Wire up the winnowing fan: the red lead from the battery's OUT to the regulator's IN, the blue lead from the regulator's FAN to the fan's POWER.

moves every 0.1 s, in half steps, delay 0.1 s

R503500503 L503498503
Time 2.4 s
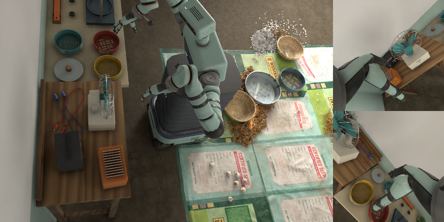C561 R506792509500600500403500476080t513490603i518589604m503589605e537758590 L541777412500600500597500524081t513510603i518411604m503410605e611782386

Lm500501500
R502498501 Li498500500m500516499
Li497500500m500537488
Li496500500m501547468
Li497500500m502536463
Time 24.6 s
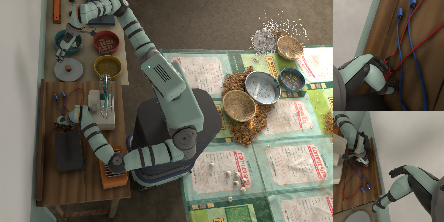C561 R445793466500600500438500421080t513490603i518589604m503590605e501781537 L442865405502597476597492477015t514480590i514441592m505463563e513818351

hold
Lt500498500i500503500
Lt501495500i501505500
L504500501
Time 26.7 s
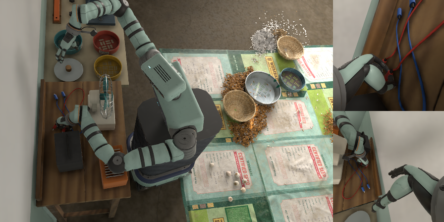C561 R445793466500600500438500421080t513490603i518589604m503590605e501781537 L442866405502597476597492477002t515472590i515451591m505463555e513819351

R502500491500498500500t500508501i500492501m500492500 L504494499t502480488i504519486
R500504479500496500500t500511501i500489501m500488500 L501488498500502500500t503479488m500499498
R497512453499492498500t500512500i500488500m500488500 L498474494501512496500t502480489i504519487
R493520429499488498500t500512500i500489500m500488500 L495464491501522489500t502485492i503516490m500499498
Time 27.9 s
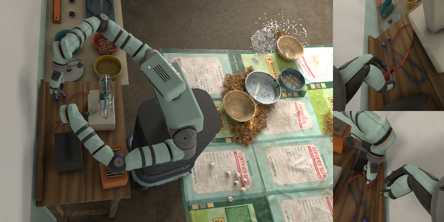C561 R439811420506600499464501407012t513526605i518551606m504551606e477784506 L450843406504597476547477415002t515471590i516451592m505462553e513811348

R508546388498482499500t500503499i500496499m500498499 L585476484498542499500
R514540394496484499500t501512496i500491497m500495498 L587492476495532504500
R518536401496486499500t500502499i500498499m500499499 L577504470491522507500
R518534410498488501500t501508497i500496498m500497499 L563512466490514507500
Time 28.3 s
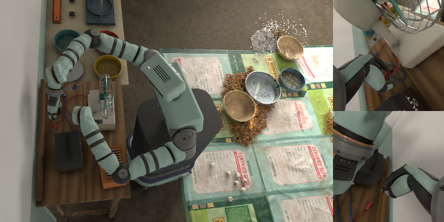C561 R441821396508600499476501403000t513533603i518544604m504548604e471790486 L467840401494596473524475406002t515471590i515452592m505462553e519812335

R515528429498490501500t501512495i499493497m500496498 L543510469490508507500
R512522453498494501500t501514494m500495498e498522455 L526508474491504507500
R507514473499496502500t501510496 L516506483495502504500
R506506484t500492504i500505502m500505503 L512502490
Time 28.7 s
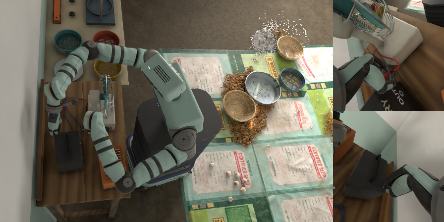C561 R443826385509600499481501402000t513538601i517544604m503544603e471792476 L473842396488594468522471407002t515471590i515452592m505462553e522813330

L509500495498500501500t503481489i505519485
Rm500505502 Lt502485492i503516488m500500499
L504498499t502489495i503512492
Lt501491496i502511493
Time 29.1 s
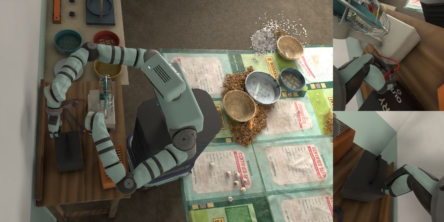C561 R443827384508600499482500402006t513530605i517549605m503549605e471793474 L474842395487593467522470407002t515471590i515451592m505462552e523813329

Rt500499500
hold
hold
hold
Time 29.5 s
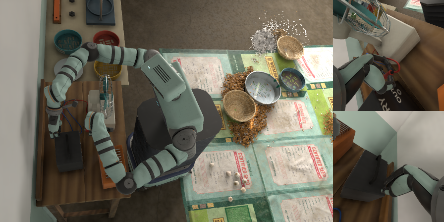C561 R443827384508600498482500402007t513529605i517549605m503550605e471793474 L474842395487593467522470407002t513471590i521453591m505462552e523813329

L506498498
R503498497 L506496498t504491496m500500501
L506496498
R506498498
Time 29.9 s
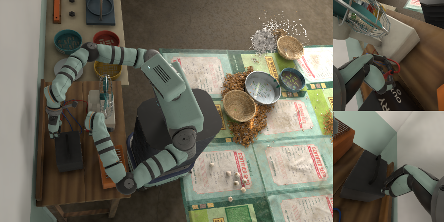C561 R443827384508600498482500402007t513529605i517549605m503550605e471793474 L474842395487593467522470407002t514471590i522453591m505462552e523813328

Lt504490496i496511493
hold
R503502497 L503504495t505493497i497509494
R502508493 L502514485501496502500t503494497i498508495
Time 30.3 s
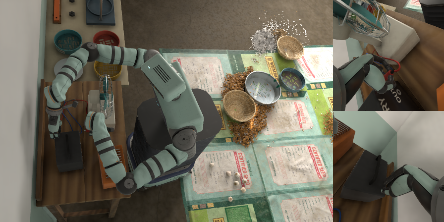C561 R443827383508600498482500402007t513529605i517549605m503550605e471793474 L474843395487593467522470407003t516472591i518452592m505462553e524813328

R502514491 L502522477501494502500t502495498i498506496
R503518489 L503526472499496502500t500495498i498505497
R504518491498500501500 L503526474499496502500t500495498i500504498
R503516495 L503524474501494502500t499496498
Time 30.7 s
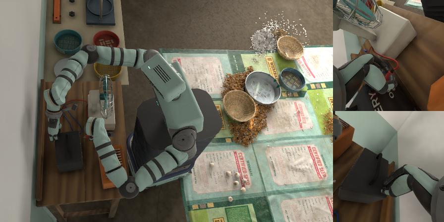C561 R442830381508600498482500402007t513529605i517549605m503550605e471795473 L474848390487593466525470408004t517473591i515452591m505462553e526816325

R501514498 L503518481501496502500i500503498
R502516499 L503512487m500500501
R502520499 L502506491500498500500
R501524498 Lm500501501
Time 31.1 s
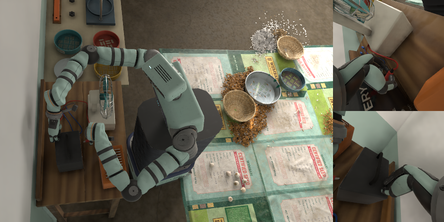C561 R442831381507600497482499402007t513529604i517549605m503549605e471796472 L474852386487593466528470409004t516473591i515451591m505462553e529820323

Rm500500501 L499500498t500497499m500501501
hold
Lm500500501
hold
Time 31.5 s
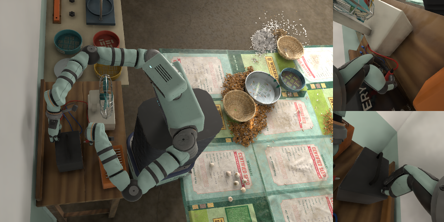C561 R442831381507600497482499402007t513529604i517549605m504549605e471796472 L474852387487593466528470409004t516473591i515451591m505463555e529820323

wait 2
Rm500501502
L499500496
Rt500501500
R502526499m500502502 L499500496
hold
Rm500503502
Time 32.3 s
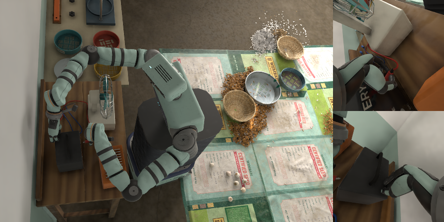C561 R442831381507600497482499402007t513529605i517549605m504548605e470797472 L474852386487593466528470409004t516473591i515451591m505463555e529820323

Lt499496498
L499506496498504501500i501504498
L496514495496508501500m500500499
Rt500502500 L495518495496508501500
Rm499503502 L495518495496508501500
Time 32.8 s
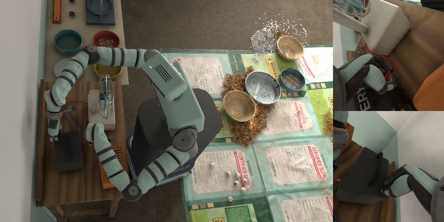C561 R442831381507600497482499402007t513529605i517549605m504549605e470797472 L473854386485592464524468408004t515473590i516451591m505463554e529822323

L495514495498508501500
L497510497498506501500
Rm500504503
L499502496
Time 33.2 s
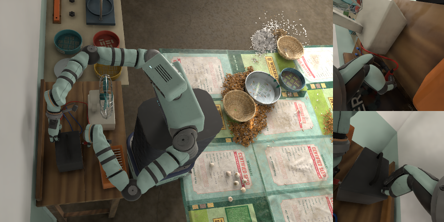C561 R442831381507600497482499402007t512529605i517549605m503549605e470797472 L472856386483591463520467408004t515473590i516451591m505463554e528823324

hold
hold
hold
L499500498501498498500
L495500497501496498500
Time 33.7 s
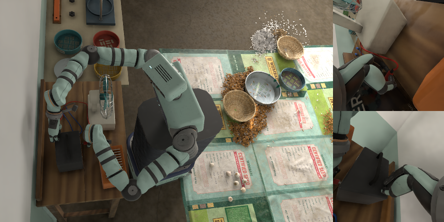C561 R442831381507600497482499402007t513529605i517549605m503549605e470797472 L472856385484592463521467408004t515473590i516451591m505463554e528823324

Rt500502499m500505503 L493500496
L491500496500498500500
L493498498
L495498495t500495498i501505498
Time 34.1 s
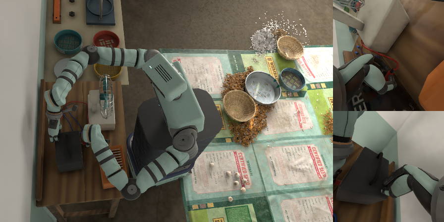C561 R442831381507600497482498402007t513529604i517549605m504549605e470797472 L471856385485592463522467408004t515473590i516451591m505463554e528822325

L495500495t500494498i501506498m500500499
Rm500506503 Lt500493498i501507497
Lt500492497i501508496
hold
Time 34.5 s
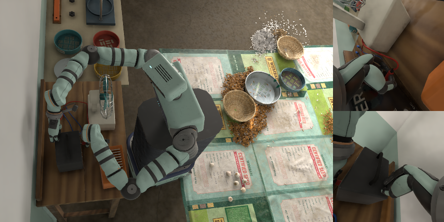C561 R442831381507600497482498402007t513529604i517549605m504549605e470797472 L470856385485592463522467408003t516473590i516451592m505463553e528822325

Lt500491496i501509495
Ri501501500 Lt501485492i503514490
Rm499506504 L496502495t502478487i504520485
Rt500503500 L494502493t502478486i505520484
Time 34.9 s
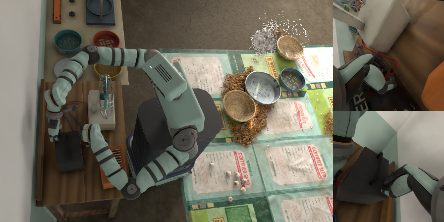C561 R442831381507600497482498402007t513529604i518549605m504549605e470797472 L470856385485592463522467408003t516472590i515451592m505463553e528823325

R506526498 L492502494i505521484
R508526498 L490500493
R508526500t501502500m500506504 L487500491m500499500
R510528499 L485498492
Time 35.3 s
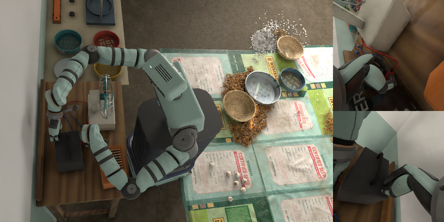C561 R443831381506600497482498402007t511530604i518550605m503550605e470796472 L469857385485592463522467408002t517471590i516451592m505463553e527823325

L488498493e487510520
R508528498t503501501m501506504 L488498493
Rt504500501 L485498492
L485498492
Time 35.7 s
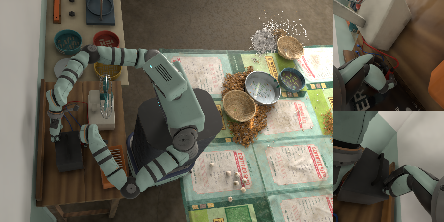C561 R443831382506600497482498402005t510532604i518550605m503549605e470796473 L468857385485592463522467408002t518471590i516451592m505462553e527824326

Rt505498501
Rt506497501
hold
Rt506496501
Rt506496501 L492498494
R503528497t506495501 L498498494
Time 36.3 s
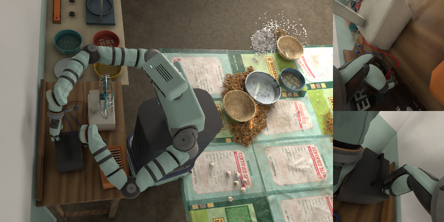C561 R443831381506600497482498402005t512532604i518550605m504549605e470796473 L468857385485592463522467408002t519471590i516451592m505462553e527824326

R501528498 L503498497
R501526498m500508504 L508500498
R501526498t505495501
L504498499t502480487i505520485
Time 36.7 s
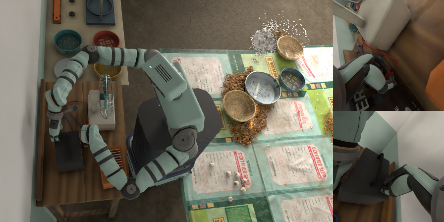C561 R443831381507600497482498402006t513530604i518550605m504547605e470796472 L469857385485592463522467408002t516471590i515451592m505462553e527824326

Rm499510505
Ri499500500m499511505 Lt502479486i505522483
hold
Rm499512505 L501500498
Rt504496501i500499500m499513505
hold
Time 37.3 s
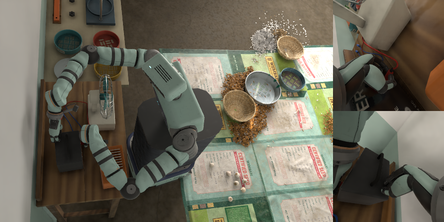C561 R443831381507600497482498402006t513530604i517550605m504547605e470796472 L469856385485592463522467408002t516471590i515451592m505462553e527824325

Rm499514505
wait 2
Rm499515505
Rt503495502
Rt503491502i500504500m499519505 Lt502484491i503516489
R502520501t503489501i500506499m499522504 Lt501495498i501505498
R502512501t503487501i500507499m499522504 Lt500501500i500499500
R502496499t502487501i500504500m499521504 Lt500501500
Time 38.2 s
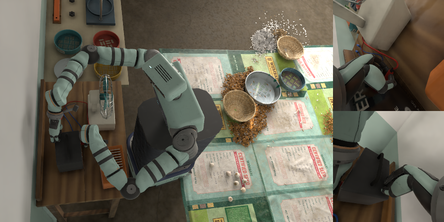C561 R443831381507600497482499402013t515527604i518553605m503553605e470796473 L469856385485592463522467408003t517471590i516450593m505462553e527824325

R499482504502502499500t500491501i500501501 L502498499t500502500i500498500
R493472527502512499500t497501500i500499501m500509502 L504494501t500502500i500498500
R486468554501522502500t497508499i500498500m501493498 L512486505t499506500i499493499m500501502
R482482576501530504500t497510499i500495500m501482497 L520472513501498498500t498507501i498492499m500501505
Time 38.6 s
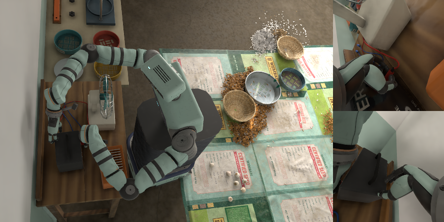C561 R441828384507600498478500403033t515517605i518556606m502571609e471794475 L469856384485592463522467408006t517473590i515448593m505462553e527823325

R477500589501534502500t499506499i500497499m501492497 L524456518501496496500t498504500i499495499m500502506
R471516595502538501500t501514496i500490497m500494497 L517438522502492491500m500501506
R467528598504538501500t500501500i500501500m500495499e510504574 L504424528504486486500i500501500m500500504
R467538598504538501500t500504499i500498499m500495499e513508569 L481414536507472479500m500500503
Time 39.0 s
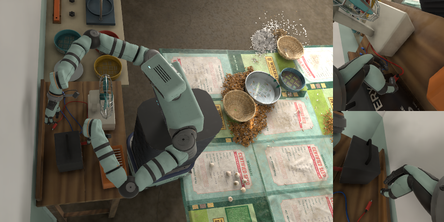C561 R435828403504600497453499412014t513528604i518550604m503559605e472790494 L472846389490592463524466409014t515479591i514441592m505464559e525815326

R471544595505538503500t500502500m500496500e516510564 L458414543508458477500
R475548596505538503500t499495501i500504501m500499500 L435440541510448483500m500500501
R480548593505536503500t499493502i500506502m500501501 L416476534508442492500
R487544587505534503500t499492501 L408510528506438500500
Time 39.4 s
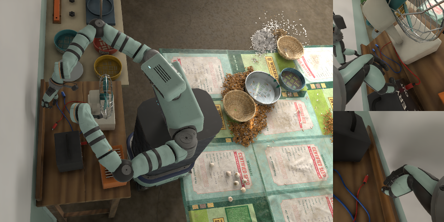C561 R427838428501600498427500432010t513529604i518551605m503554605e478791513 L461829399517594471549466420013t514479590i514442592m505464562e516797344

R494538576505530503500t500495500i500504500m500503500 L411536523505440511500
R500532560502524501500t500497500m500502500 L416556519502446522500
R503522541502516501500t500498500m500502500 L424566517500454531500
R503514526502510501500t500498500i500502500m500502500 L442564516496466538500
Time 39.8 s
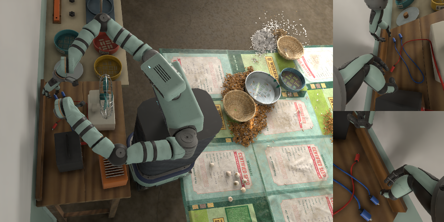C561 R425846443500600500415499447020t512523604i518556605m503556605e482792521 L443836404522596482578472444013t514479590i514442592m505464562e512800355

R504508513502506501500 L460556513492476540500
L476544511493484535500
R504500499 L488534510494492529500
L497524505495496520500
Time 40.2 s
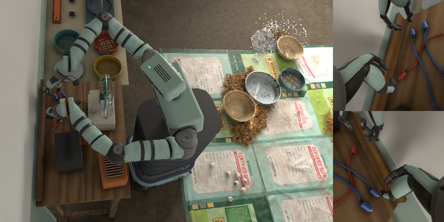C561 R425848447499600501412499452024t512521604i518557605m503558605e483792523 L431848408498598480593494464013t514479590i514442592m505464562e511806358

L502514501499498511500
L504506499
hold
hold
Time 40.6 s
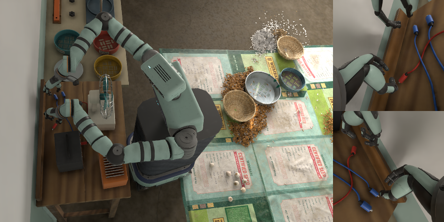C561 R425848447499600501412500452024t512521604i518558605m503558605e483793523 L430851409492597478594500465013t514479590i514442592m505464562e511807357

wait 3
L508498500
L510498499
hold
hold
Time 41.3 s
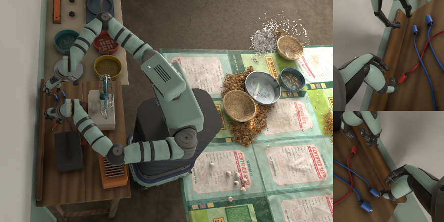C561 R425848447499600501412500452024t512521604i518558605m503558605e483793523 L431851409492597478594500465013t514479590i514442592m505464562e511807356

R504500499
R508512498500498500500
R510526497500496500500
R510538497500494500500
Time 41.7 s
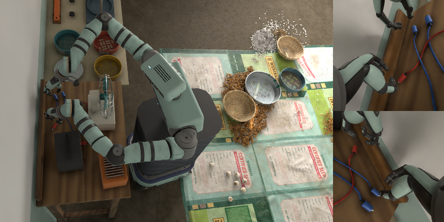C561 R425851447499600501413500451024t512521604i518558605m503558605e483793523 L431851409492597478594500465013t514479590i514442592m505464562e511807357

R508544498500494500500t500502500i500498500m500498500
R503542497t501505499i500497499
R503534497500498500500t500502500i500498500
R506522498t501506499i500496499m500498499
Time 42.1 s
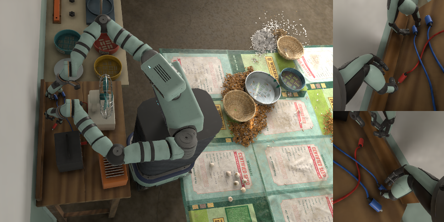C561 R426860447499600501415500448019t513524604i518555605m503556605e482797523 L431851409492597478594500465013t514479590i514442592m505464562e511808357

R506512498t500499501i500500501m500499500
hold
R504500499
Rt500501500i500498500m500498500
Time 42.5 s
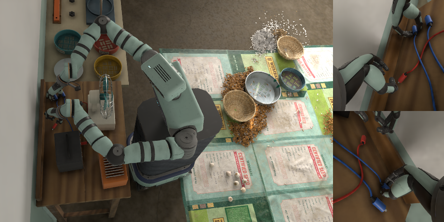C561 R426863447499600501415500447017t513525604i518554605m503555605e482799523 L431851409492597478594500465013t514479590i514442592m505464562e511807357

Rt500504500i500495500m500495500
hold
Rt500505500i500494500m500495500
Rt499500500i500493500m500495500
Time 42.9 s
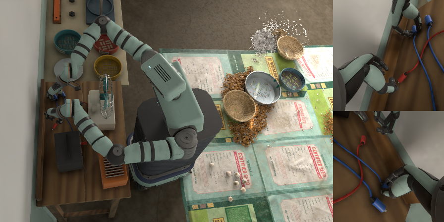C561 R426862446499600501415499447012t513527605i518551606m503551605e481799523 L431851409492597478594500465013t514479590i514442592m505464562e511808357

Rt500504499i500496499m500499500
Rt501513496i500492496m500497498
Rt502522492i499488494m500496497
R504502501t502523491i499486494m501494497
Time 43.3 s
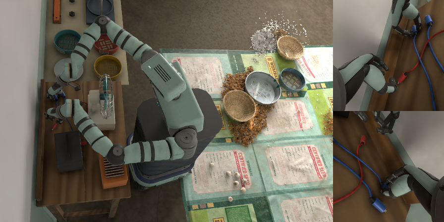C561 R426863447499600501415499447009t513528605i518549605m503550605e482799523 L431851409492597478594500465013t514479590i514442592m505464562e511808357

Rm501493497
hold
R504500499
R504492499
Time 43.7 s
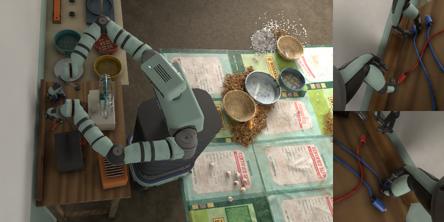C561 R426863447499600501415500447008t513529604i518549605m504550605e482799523 L431851409492597478594500465013t514479590i514442592m505464562e511808357

R504482499
R507462496500496500500
R514444492500490500500
R525434487500480500500e504476499
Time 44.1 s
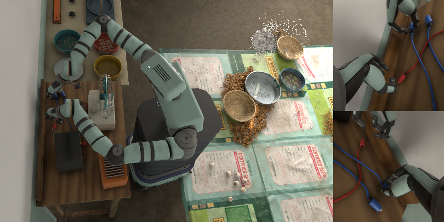C561 R427855446499600501417500444008t513529604i518549605m504550605e483796524 L431851409492597478594500465013t514479590i514442592m505464562e511807357

R536432480500468500500
R542444472499456498500
R546456464498448499500
R544474465498446499500
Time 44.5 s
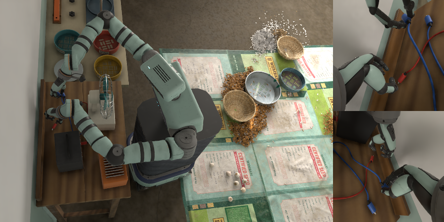C561 R435843440499600500438499421008t512529604i518549605m504550605e485791525 L431851409492597478594500465013t514479590i514442592m505464562e511808356

R541492470499446498500
R539508475499446498500t504521491
R536520480499444498500
R537532485500444500500
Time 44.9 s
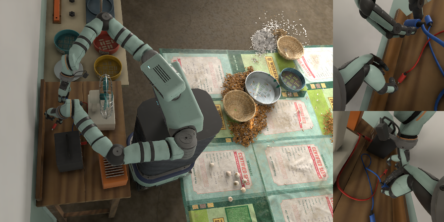C561 R443845435500600500476499403008t513529604i518549605m504550605e482795523 L431851409492597478594500465013t514479590i514442592m505464562e511808356

R542544488500444500500
R546552487500446500500
R544556486501450502500
R532548489501468502500
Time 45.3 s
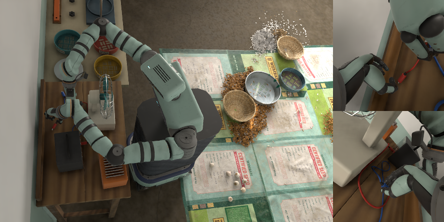C561 R452856433499600499517499401008t513529604i518550605m504550605e479803520 L431851409492597478594500465013t514479590i514442592m505464562e511808356

R521534492501486502500e489526484
R512522497500494500500e492514488
R506512498e495512491
R504504499e496514493
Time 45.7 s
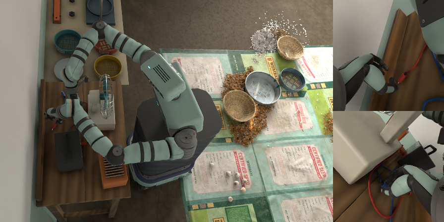C561 R455862432499600499524499403008t513529604i518550605m504550605e479805519 L431851409492597478594500465013t514479590i514442592m505464562e511807357

hold
hold
hold
Rt502516494i499489496m500494498
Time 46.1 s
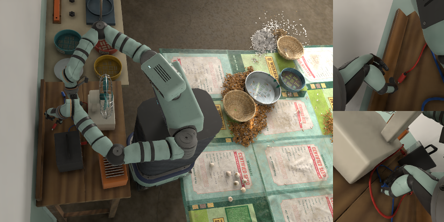C561 R455862432499600499524499403008t514529604i518550605m504550605e479805519 L431851409492597478594500465013t514479590i514442592m505464562e511807357

Rt501505498i500496499m500498499
Rt500499500i500501500m500501500
Rt500499500i500501500
Rt500499500i500502500m500502500
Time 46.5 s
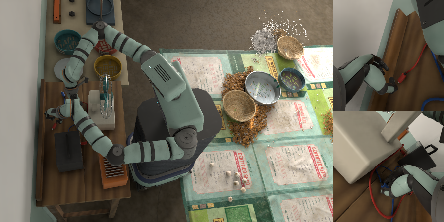C561 R455862432499600499524499403012t513527604i518551606m504551605e479805519 L431851409492597478594500465013t514479590i514442592m505464562e511807357

Rt500498500i500502500m500503500
Rt500495500i500506500m500506500
Rt500492500i500509500m500508500
hold
